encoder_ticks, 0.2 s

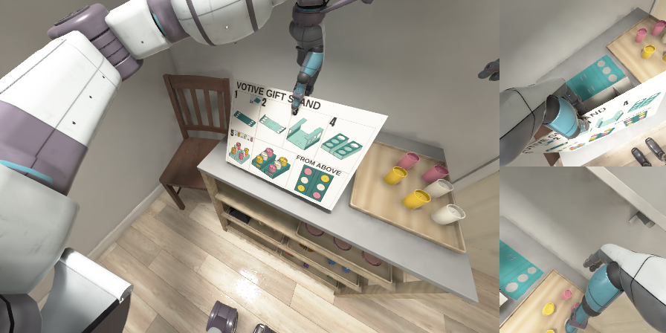R joints 102 59 -44 110 -113 96 -141, 725 -337 1208, 0 0 -100, 100 0 0, 119, tips 21 -13 152, 30 130 154, 6 130 155. L joints 120 37 -74 106 89 -102 61, 647 66 1123, -48 6 -88, -87 11 48, 0, tips 22 -48 153, 32 -65 154, 5 -67 154. Torso joints 429. Base. Head 22 52. Camera 209 28 1375, 57 23 -79, 38 -93 0
3213,2718,1551,3294,757,3145,440,119,21,-13,152,30,130,154,6,130,155,3409,2472,1201,3256,3058,893,2743,0,22,-48,153,32,-65,154,5,-67,154,429,0,0,2048,2299,2640

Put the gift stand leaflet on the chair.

3215,2718,1552,3294,757,3146,440,119,21,-13,152,30,130,154,6,130,155,3417,2471,1200,3252,3067,890,2741,0,25,-75,142,29,-46,146,6,-59,150,429,0,0,2048,2297,2640
